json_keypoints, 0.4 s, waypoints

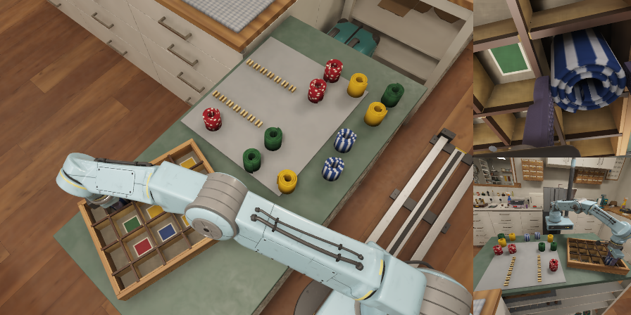R 734 242 73, 0 0 -100, 96 -28 0, 53. Base. Camera 259 210 910, 34 -29 -89, -75 -66 -7
{"arm": {"points": [734.2, 241.9, 193.0, 699.5, 251.8, 72.9, 769.1, 231.3, 73.1]}, "base": [0.0, 0.0, 0.000]}

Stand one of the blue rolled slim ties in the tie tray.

{"arm": {"points": [733.0, 242.6, 188.7, 703.2, 251.0, 68.5, 763.5, 233.2, 68.8]}, "base": [0.0, -0.1, 0.000]}
